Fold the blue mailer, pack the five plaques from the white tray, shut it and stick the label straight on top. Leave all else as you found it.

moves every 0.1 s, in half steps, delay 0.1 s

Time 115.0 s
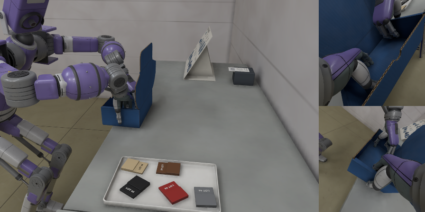C524 R464622487498599487518513598009t516529624i524553625m505553625r489548562e400570434 L469626529500600499420501560059t518488624i524414625m507414625r490459564e429575618

R502492492498502501500i500503499m500503499r500498499e497486497
R502492492498502501500t500493500i500514500m500512500r501496501
R502486492t500499500i500510500m500509501
R500462492504502499500t500496500i500511500m500511501r501495501
R501436490511502497500t499492500i500510500m501511501
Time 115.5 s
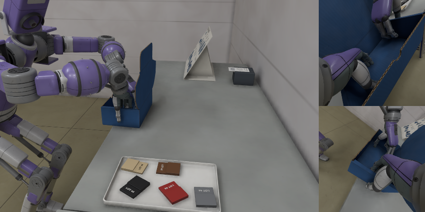C524 R464617487498599486518515597026t516525624i524566625m506565625r490545564e400567434 L469626529500600499420501560059t518488624i524414625m507414625r490459564e430575618

R500424492515502498500i500509501m501510501r500494501
R500426492518504497500t500496500r500497502e485478487
R495440467523510494500m500503500
R488456436530518490500t500501500i500501500r500501501
R482470409538528486500
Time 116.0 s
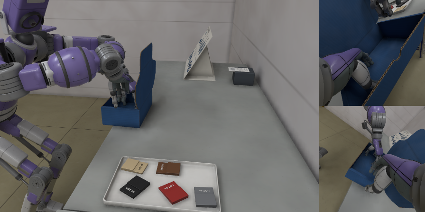C524 R461598477505600509528490595042t515518624i524575626m506575625r490540566e390564426 L469626529500600499420501560059t518488624i524414625m507415625r490459564e429575618

R481476398542532486500t500499500i500502500m500502500
R492480395543536484500t500495500i500505500m500505500e406520452
R514484408539534483500
R547490429532530485500
R578500451522524488500
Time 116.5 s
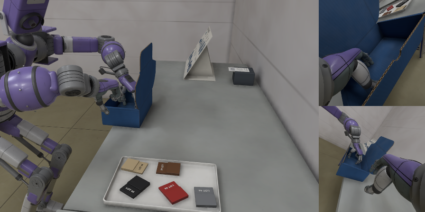C524 R464593455525590537549456575051t515514624i524579626m506580625r490540566e371570416 L469626529501600499420501560059t517488624i524414625m507414625r490459564e430575618

R592504478512510493500
R589504504505498497500
R563504532500496500500
R531504547e524494516
R499502546
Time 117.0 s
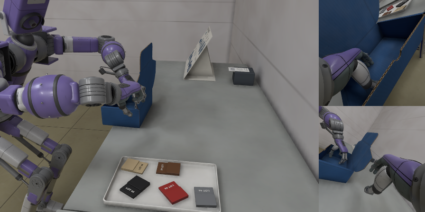C524 R482593459529586541550449570052t515514624i524580626m506580625r490540566e387572423 L469626529500600499420501560059t518488624i524415625m507415625r490459564e430575618

R478502537498502499500
R458504527500506500500
R447504523500510500500
R446504527500514500500i500501500
R451506537499516502500
